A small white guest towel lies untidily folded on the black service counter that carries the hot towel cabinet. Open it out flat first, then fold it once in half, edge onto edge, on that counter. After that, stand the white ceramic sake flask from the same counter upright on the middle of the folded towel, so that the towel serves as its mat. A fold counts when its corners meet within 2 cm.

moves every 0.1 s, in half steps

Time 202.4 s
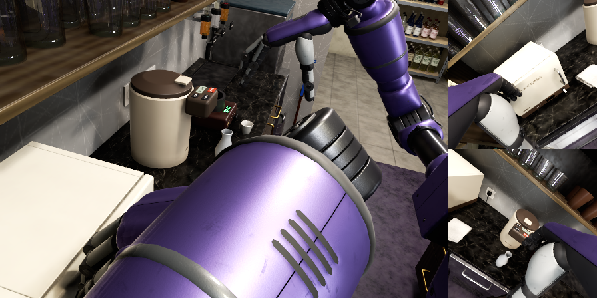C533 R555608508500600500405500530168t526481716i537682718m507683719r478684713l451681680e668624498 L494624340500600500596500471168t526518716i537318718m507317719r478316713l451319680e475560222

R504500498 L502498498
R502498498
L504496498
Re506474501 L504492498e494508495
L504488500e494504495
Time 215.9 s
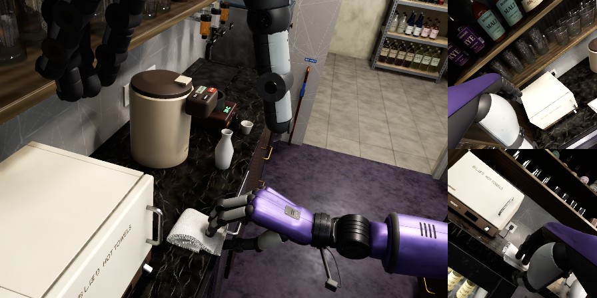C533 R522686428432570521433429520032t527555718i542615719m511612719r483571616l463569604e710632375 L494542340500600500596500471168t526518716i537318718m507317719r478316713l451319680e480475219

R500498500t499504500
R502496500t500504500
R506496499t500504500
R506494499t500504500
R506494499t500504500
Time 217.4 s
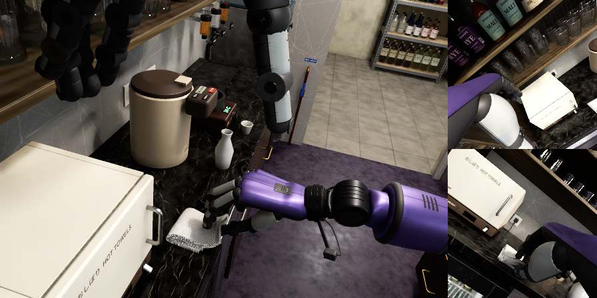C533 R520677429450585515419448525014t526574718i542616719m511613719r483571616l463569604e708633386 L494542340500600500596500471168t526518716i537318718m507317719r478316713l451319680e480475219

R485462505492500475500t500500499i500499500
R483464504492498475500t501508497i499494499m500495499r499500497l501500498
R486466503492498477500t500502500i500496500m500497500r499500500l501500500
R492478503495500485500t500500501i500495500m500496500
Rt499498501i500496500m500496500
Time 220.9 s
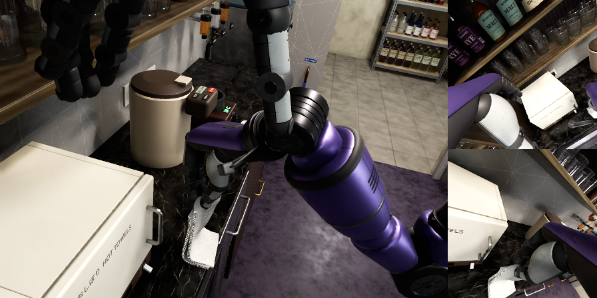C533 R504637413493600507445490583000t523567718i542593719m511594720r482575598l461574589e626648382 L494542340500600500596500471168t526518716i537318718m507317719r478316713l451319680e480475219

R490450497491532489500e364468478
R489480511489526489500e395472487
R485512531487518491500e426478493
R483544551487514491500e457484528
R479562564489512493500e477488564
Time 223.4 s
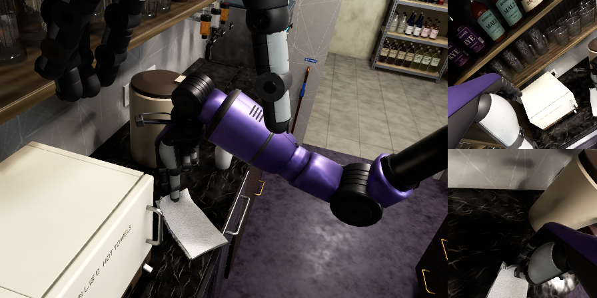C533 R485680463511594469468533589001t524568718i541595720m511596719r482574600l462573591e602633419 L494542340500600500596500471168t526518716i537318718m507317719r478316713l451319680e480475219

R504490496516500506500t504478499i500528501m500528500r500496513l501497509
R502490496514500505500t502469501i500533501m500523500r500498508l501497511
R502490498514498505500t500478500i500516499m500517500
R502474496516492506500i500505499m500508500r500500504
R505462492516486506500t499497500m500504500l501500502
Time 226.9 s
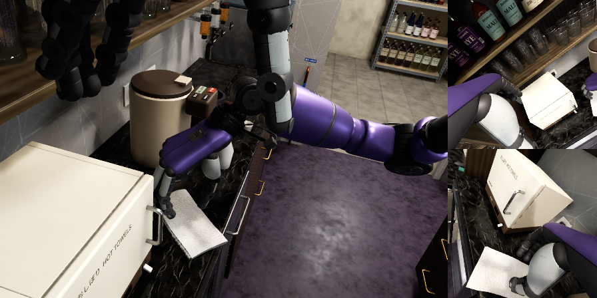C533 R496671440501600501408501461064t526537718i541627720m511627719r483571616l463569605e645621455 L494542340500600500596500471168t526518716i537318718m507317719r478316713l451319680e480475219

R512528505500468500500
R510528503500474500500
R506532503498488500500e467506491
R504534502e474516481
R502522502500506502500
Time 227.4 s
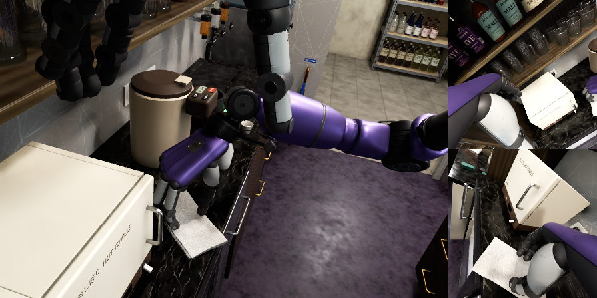C533 R497680441501600500415501447064t526537718i541627720m511627719r483571616l463569605e643620457 L494542340500600500596500471168t526518716i537318718m507317719r478316713l451319680e480475219

R500504504502514502500
R495498508502522500500
R493500509500526500500
R491500509500526500500
R489500509502526500500
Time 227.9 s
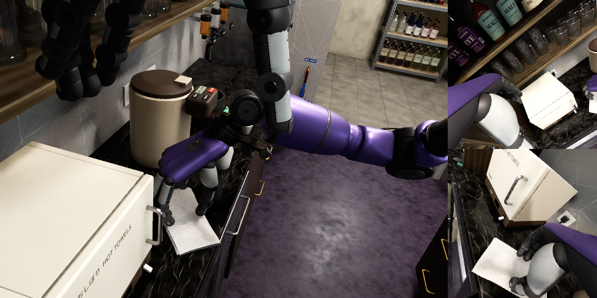C533 R495680443501600499406501467063t526537718i541627720m511627719r483571616l463569605e645623453 L494542340500600500596500471168t526518716i537318718m507317719r478316713l451319680e480475219

R489498509502528500500
R489498509502528500500
R487500507502526500500m500501501
R487500509504526500500
R487500509504526500500i500501500
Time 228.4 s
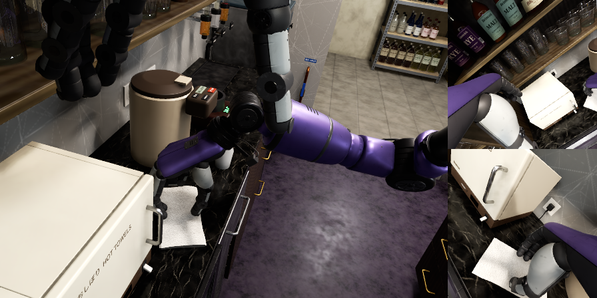C533 R491680446501600499400501494064t526537718i541627720m511628720r483571616l463569605e644628446 L494542340500600500596500471168t526518716i537318718m507317719r478316713l451319680e480475219

R487500507502526500500
R485500507502526500500i500501499
R483500508502526500500
R483498506502526500500
R483498506504526500500
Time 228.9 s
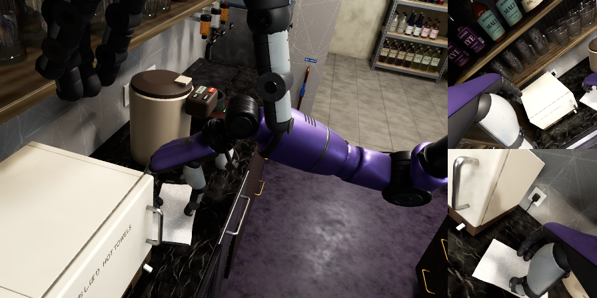C533 R486680448501600498402501520064t526537718i541627719m511627720r483571616l463569605e640633438 L494542340500600500596500471168t526518716i537318718m507317719r478316713l451319680e480475219

R485498505504522500500i500501501m499500500
R490498503502514498500i500500501
R496498502502506498500
hold
Rm501500500
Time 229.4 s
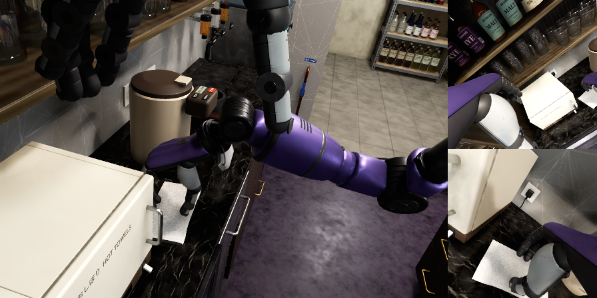C533 R484680449501600500404501529064t526537718i541627720m510627719r483571616l463569605e636635433 L494542340500600500596500471168t526518716i537318718m507317719r478316713l451319680e480475219

hold
R502500500500500498500t500496500i500504500m501504500
R496496502497500488500t500488500i500512500m500514499
R492490501492500479500t500486500i500515500m500518499
R496488502494500481500i500514500m500517500
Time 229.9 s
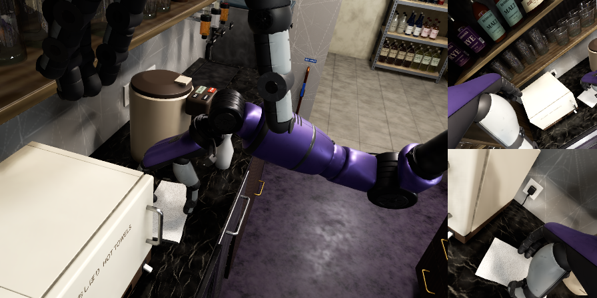C533 R483679449511599496405511529090t526524718i541640720m511642718r483571616l463569605e629633435 L494542340500600500596500471168t526518716i537318718m507317719r478316713l451319680e480475219

R504492498497500490500i500509500m500511500
R510496497
R512498497m500502501
R510500497502500504500i500499500m500499501
R510502497501500506500i500498500m500497501
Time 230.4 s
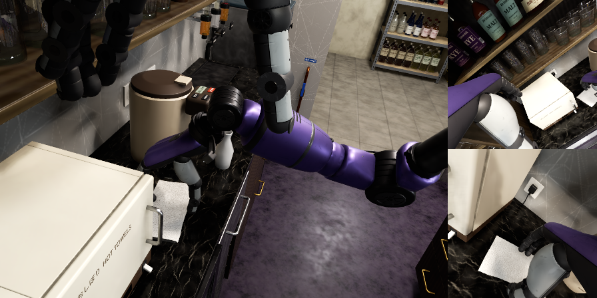C533 R485678449511599497405512529099t526522718i541647720m511648719r483571616l463569605e628633436 L494542340500600500596500471168t526518716i537318718m507317719r478316713l451319680e480475219

R515506495503500512500i500496499m500496500
R517510496506500519500m500495500
R517514496508500523500i500497500m500495500e545520470
R515514495506500525500m500496500
R510510497504500517500m500497500
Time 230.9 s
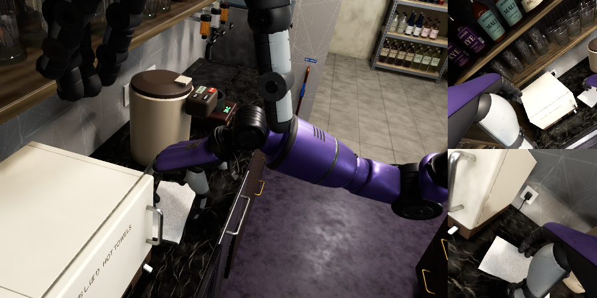C533 R487681448493600502405492529094t526522718i541642719m511642719r483571616l463569605e644637430 L494542340500600500596500471168t526518716i537318718m507317719r478316713l451319680e480475219

hold
hold
Rm500501500
R500502500t500504500i500496500m500496500
R498500500499500494500t500505500i500495500m500495500
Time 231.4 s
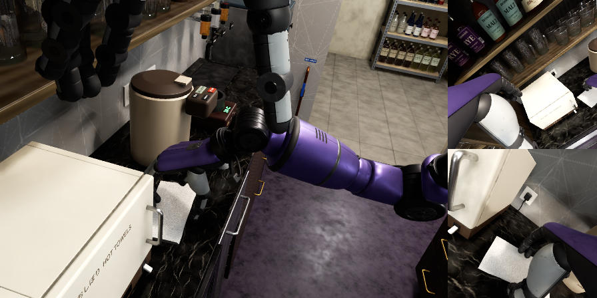C533 R487681448493600502405493529090t526523718i541640719m511639719r483571616l463569605e646637430 L494542340500600500596500471168t526518716i537318718m507317719r478316713l451319680e480475219

R494496501497500490500i500495500m500495500
R492494503497500492500t500504500i500495500m500495500
R494496501t500504500i500495500m500495500
R496498500t500504500i500495500m500495500
R498498500t500504500i500495500m500495500
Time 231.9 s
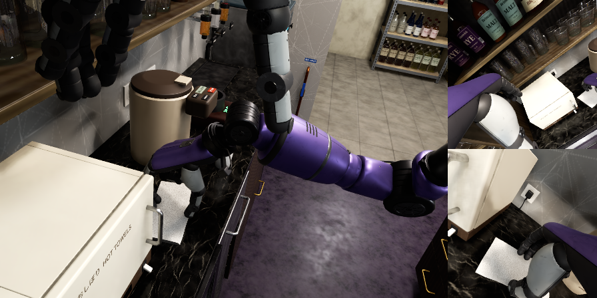C533 R485680449498600500404498529075t526530718i541632719m511631719r483571616l463569605e639636432 L494542340500600500596500471168t526518716i537318718m507317719r478316713l451319680e480475219

R498498502t500504500i500496500m500495500
R496500502t500504500i500496500m500495500
R496500502t500504500i500496500m500495500
R498498502t500504500i500496500m500495500
R498498502t500504500i500496500m500495500
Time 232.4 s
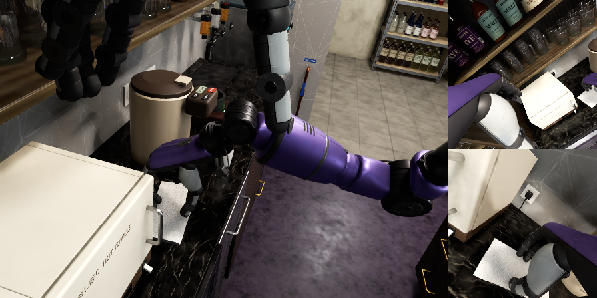C533 R484680449498600500404498529062t527536718i541625719m511624719r483571616l463569605e638636432 L494542340500600500596500471168t526518716i537318718m507317719r478316713l451319680e480475219

R496498502t500505500i500496500m500495500
R496498502t500505500i500496500m500495500
R496498502t500505500i500496500m500495500
R496498502t500505500i500496500m500495500
R496498502500500498500t500505500i500496500m500495500
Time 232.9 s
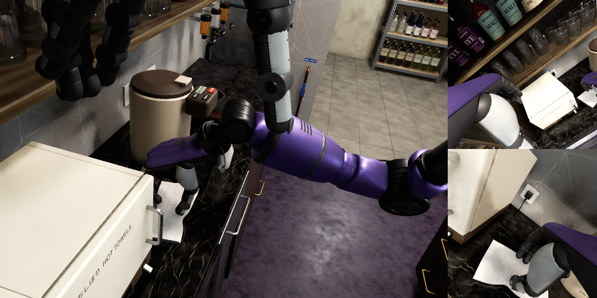C533 R482680450498600500404498529048t527542718i541618719m511616719r483571616l463569605e636636432 L494542340500600500596500471168t526518716i537318718m507317719r478316713l451319680e480475219

R496498502t500505500i500496500m500495500
R496498502t500506500i500496500m500495500
R496500500t499506500i500496500m500495500
R496498500498500498500t499506500i500496501m500495500
R496498502t500506499i500496500m500495500
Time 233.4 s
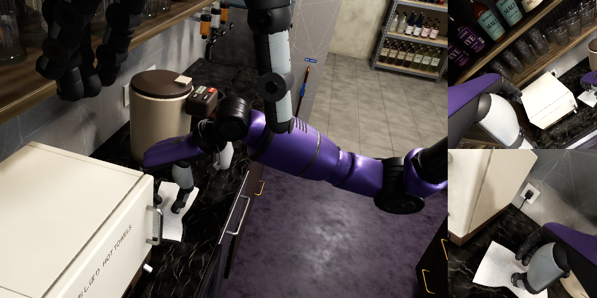C533 R480680450500600500404500529033t526550718i541611720m511608719r483571616l463569605e633635433 L494542340500600500596500471168t526518716i537318718m507317719r478316713l451319680e480475219

R496498502500500498500t500507499i500495500m500495500
R496500502500500498500t500506500i500494500m500495500
R496498502m500495500
R496498502500500498500t500505500i500494500m500494500
R496500502t501507500i500494500m500494500
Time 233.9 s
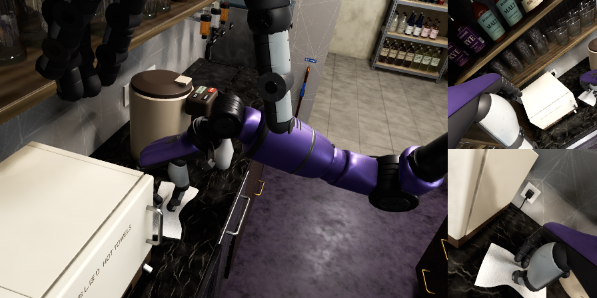C533 R479680451503600500404503529019t526556718i541604720m511600720r483571616l463569605e630634433 L494542340500600500596500471168t526518716i537318718m507317719r478316713l451319680e480475219

R496500502t501507499i500493499m500494499
R496500502498502500500t501507499i500493499m500494499
R496500502t500507500i500494500m500494500
R498500502500500498500t500501500i500495500
R496500502i500494500m500498499
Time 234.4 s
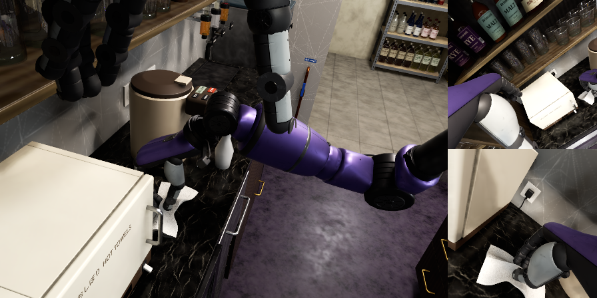C533 R477680451504600499404505529008t526560719i542595720m511594720r483571616l463569605e627634434 L494542340500600500596500471168t526518716i537318718m507317719r478316713l451319680e480475219

R496500502500500500500i500493500
R498500500i500494500
R502498500t500507498i499498499m500497499l500500499
R513488495502500504500t501512497i499498498m499495498r500500496l500500497
R523478492503500508500t501515497i499497498m499493498r500500495l501501495
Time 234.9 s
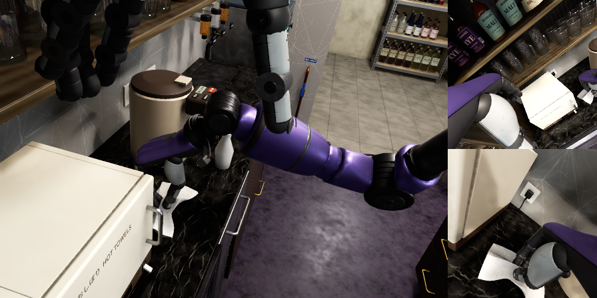C533 R478678451503600499404503529002t526563717i542590719m511593719r483571613l462569603e627634434 L494542340500600500596500471168t526518716i537318718m507317719r478316713l451319680e480475219

R529472491503500512500r500500495
R529474493503500510500t501511497m500494498r500500495l502501496
R519484496501500506500t501512497i498494498m500493497r500501495l501501496
Rr500501495l501501496
Rr500501495l500501496
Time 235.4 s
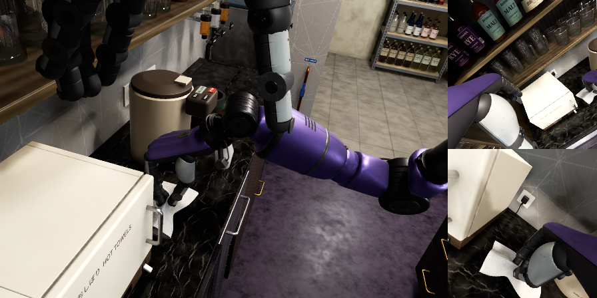C533 R481674450496600501405496529001t526564718i542592720m511593720r483571606l463571595e637635433 L494542340500600500596500471168t526518716i537318718m507317719r478316713l451319680e480475219

Ri498493498r500501495l500501496
Rr499501495l500501496
Rr499501496l500501496
Rt501513496i499493497m499492497r499502497l500501497
Rl500501498
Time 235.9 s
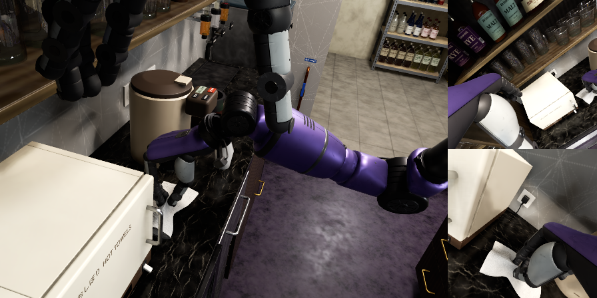C533 R481674450496600501404496529001t526564718i542591720m511593720r482573599l462573589e636635433 L494542340500600500596500471168t526518716i537318718m507317719r478316713l451319680e480475219

Rr500503499
Ri498493498r500502499
hold
hold
hold
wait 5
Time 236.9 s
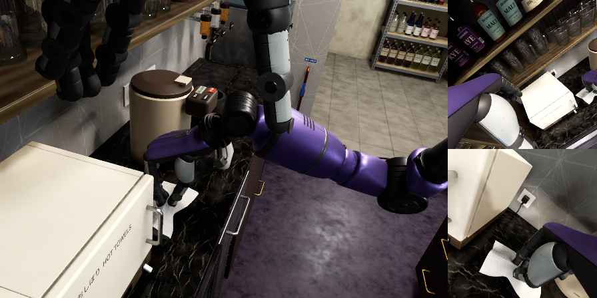C533 R481674450496600501404496529001t526563718i542590720m511592720r483575598l461573589e636635433 L494542340500600500596500471168t526518716i537318718m507317719r478316713l451319680e480475219

R531490491503500510500
R562484480506500521500
R579484476508500525500
R579490476508500523500
R566504479506500519500
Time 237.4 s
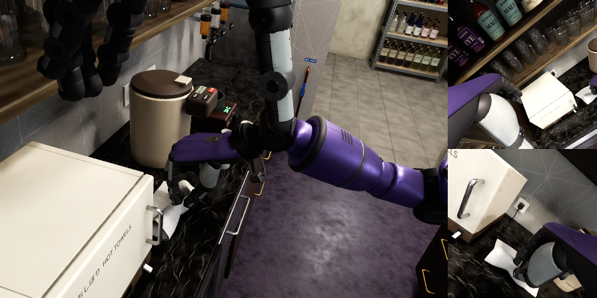C533 R495670446479598507407478529001t526564718i542591720m511592720r483575598l461573589e661638427 L494541340500600500596500471168t526518716i537318718m507317719r478316713l451319680e480475219

R558518482505500515500
R554530483503500512500
R552536483503500512500
R546536487503500508500
R535530489
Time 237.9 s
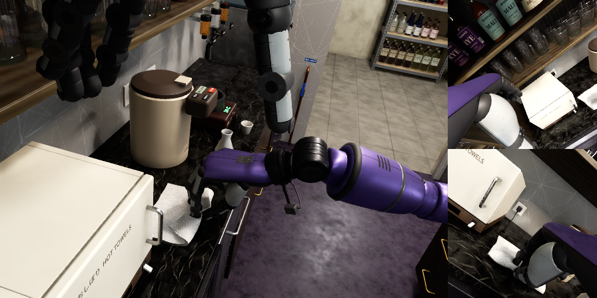C533 R508677442466594511411465527001t526564718i542591720m511592721r483575598l461573589e685637414 L494542340500600500596500471168t526518716i537318718m507317719r478316713l451319680e480475219

R519518494
hold
hold
hold
hold
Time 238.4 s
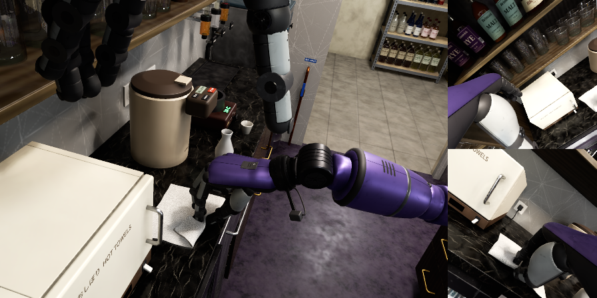C533 R510680442467594511410465528001t526564718i542591720m511592720r483575598l461573589e688637413 L494542340500600500596500471168t526518716i537318718m507317719r478316713l451319680e480475219

hold
hold
hold
Rt501509497i499498498m500498497r500499503l501499503
Rt500500499i500512502m500507499r500494506l502496509
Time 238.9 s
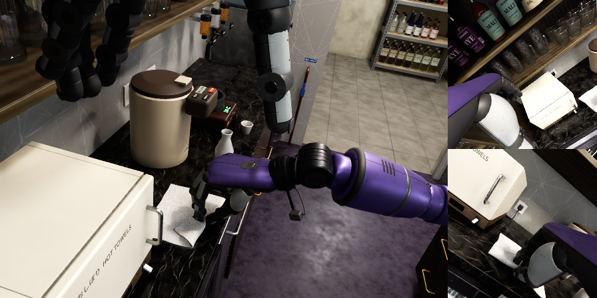C533 R510680441467594510410465528002t526565718i542593720m511594720r483574600l462572591e688637413 L494542340500600500596500471168t526518716i537318718m507317719r478316713l451319680e480475219

Rt500493500i500515501m500514499r500497510l501497507
Rt500490501i500517501m500514500r500499507l501497510
Ri500509499r500500505l501499507
Ri500502498m500503500r500500504l501499506
Rt500497500r500500504
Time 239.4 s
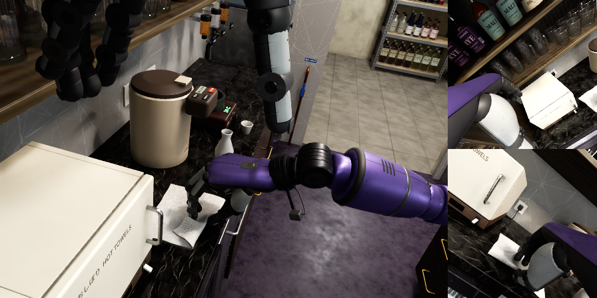C533 R510680442467594510410465528025t526557718i542609720m511609719r483571611l463568604e688637413 L494542340500600500596500471168t526518716i537318718m507317719r478316713l451319680e480475219

Rr500500504
Rr500500504
Rt500498500
hold
R502498498t500498500
R504490498498500496500
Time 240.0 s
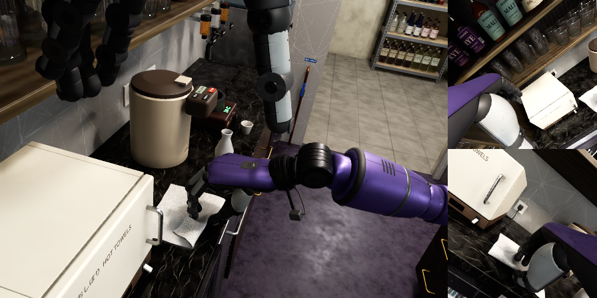C533 R510680441467594510410466528026t526556717i542608719m511608719r483571616l463568604e687637413 L494542340500600500596500471168t526518716i537318718m507317719r478316713l451319680e480475219

R504478498495500489500
R504470498495500485500t500501500i499500500m500499500
R504470498494500481500t500506499i499498500m500497499r500500497l500501497
R502472498492498477500t500501500i499500500m500499500r499500500l501500500
R502470500493498473500i501500500m500501500r500500501l500500501
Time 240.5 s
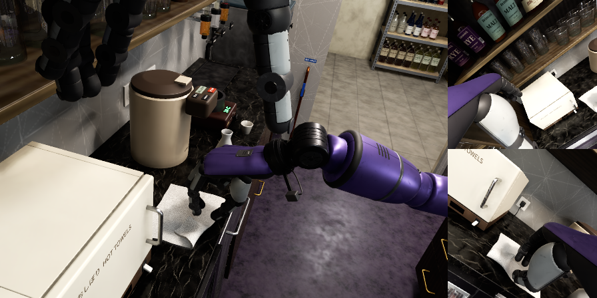C533 R511674441480598506407480529022t526558717i541607719m511607719r483571614l463569603e679636422 L494542340500600500596500471168t526518716i537318718m507317719r478316713l451319680e480475219

R502470500491500469500
R502472500491500471500
R500480500494498481500
Ri499500500
hold
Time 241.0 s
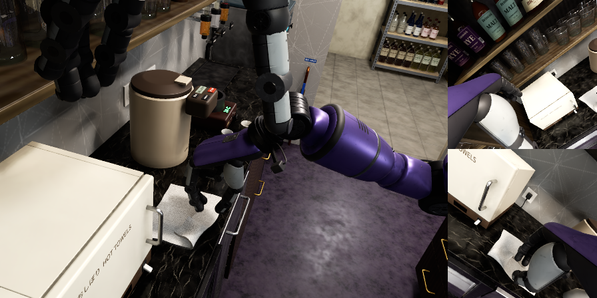C533 R512669441500600500404500529026t526556717i542608719m511608719r483571616l462568604e663635433 L494542340500600500596500471168t526518716i537318718m507317719r478316713l451319680e480475219

R504498498500500500500
hold
hold
R458508514498498498500t500501500i500499500m500499500
R417518528498498496500t500502500r500500499l501500499
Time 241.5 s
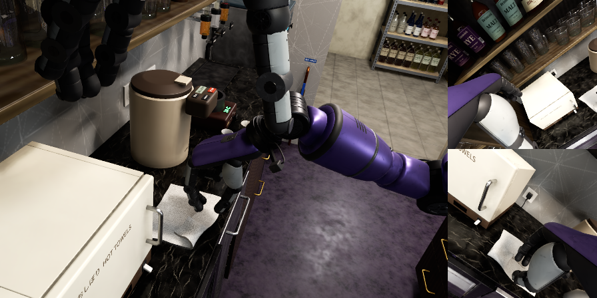C533 R509669442500600500404500529025t526556717i541607719m511608719r483571616l462568604e659635434 L494542340500600500596500471168t526518716i537318718m507317719r478316713l451319680e480475219

R398522536499496494500t500501500r499500500l501500500
R398520536500496498500t500502500i500499500m500499500r500500499l501500499
R414516532500498502500t500499500i501500500r500500501l500500501
R433518523502500504500t500499500
R462528514501500506500
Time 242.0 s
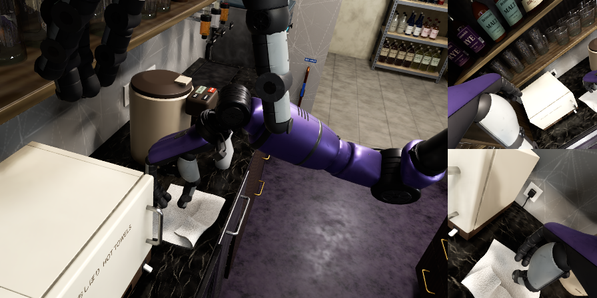C533 R485676450508600498404508526023t526557717i542607719m511607719r483570616l463568605e631632438 L494542340500600500596500471168t526518716i537318718m507317719r478316713l451319680e480475219

R488538503
R512528497503502508500r500500499l501500499
R529508491
R550502485i499501500m500501500
R558504480502502502500
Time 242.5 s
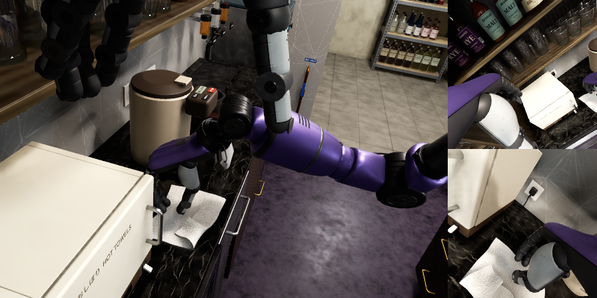C533 R488681449505600499404505526024t526556717i542607719m511607719r483570615l463568604e637634436 L494542340500600500596500471168t526518716i537318718m507317719r478316713l451319680e480475219

R562504480500502500500
R563504478498502498500
R562502480i500500501e522506486
R562504480500502496500e520506486
R562504480
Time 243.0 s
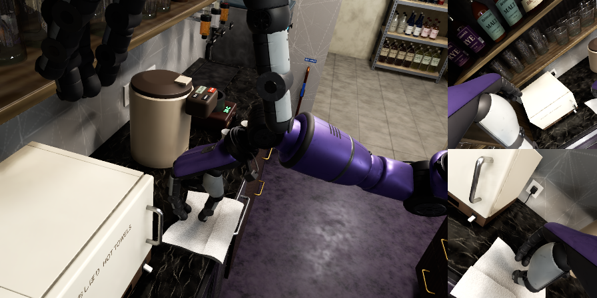C533 R503681444503600499404503528025t526556717i541608720m511607719r483570615l463568604e654636432 L494542340500600500596500471168t526518716i537318718m507317719r478316713l451319680e480475219

R560504480i501499500
R550504485499502494500
R537504488
R521504494498500496500
R510504499i500499499
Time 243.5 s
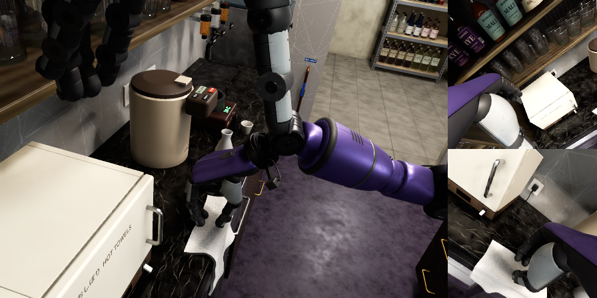C533 R514681440503600499405503530024t526557717i542607720m511607719r483570615l463568604e665636430 L494542340500600500596500471168t526518716i537318718m507317719r478316713l451319680e480475219

hold
Ri499500500m500500501
Ri499500500
Rt500502500i499499500m500499500
Rt501506499i500497499m500498499r500501496l500501496
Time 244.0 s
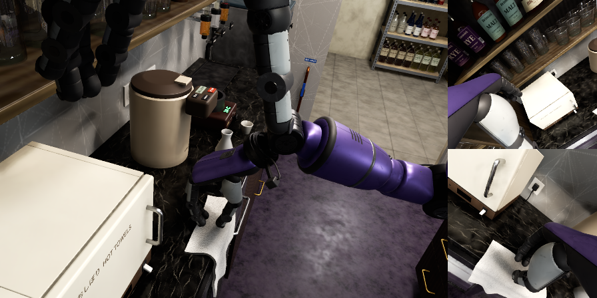C533 R514681440504600499405504529023t526557717i541606719m511607719r483570615l463568604e664635430 L494542340500600500596500471168t526518716i537318718m507317719r478316713l451319680e480475219

Rt501507498m500497498r500500495l501501495
Rt500504499m500498499r500500495
Rt499500500r499500495l501501496
Ri500500501m500500501r499501495l500501496
Rt500498501i500501501m500501501r500501495l500501496
